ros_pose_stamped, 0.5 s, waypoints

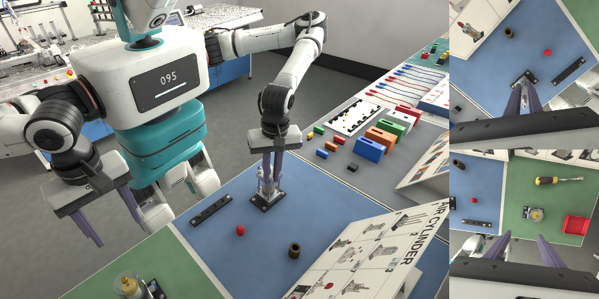R 304 -288 233, 0 0 -100, -8 -100 0, 71. L 404 113 135, 0 0 -100, -63 -77 0, 16. Base. Camera 696 -318 684, -57 51 -65, 71 70 -7
right_pose: {position: {x: 0.3045, y: -0.2879, z: 0.2334}, orientation: {x: -0.999, y: 0.042, z: 0.000, w: 0.000}}
right_gripper: {position: 0.0715}
left_pose: {position: {x: 0.4039, y: 0.1132, z: 0.1346}, orientation: {x: 0.942, y: -0.337, z: 0.000, w: 0.003}}
left_gripper: {position: 0.0163}
base: {forward: 0.0000, left: 0.0000, turn_left: 0.000}

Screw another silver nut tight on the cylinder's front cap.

right_pose: {position: {x: 0.3042, y: -0.2882, z: 0.2335}, orientation: {x: -0.999, y: 0.041, z: 0.001, w: 0.000}}
left_pose: {position: {x: 0.4038, y: 0.1126, z: 0.1344}, orientation: {x: 0.981, y: 0.193, z: 0.002, w: 0.002}}
base: {forward: -0.0001, left: 0.0000, turn_left: 0.000}
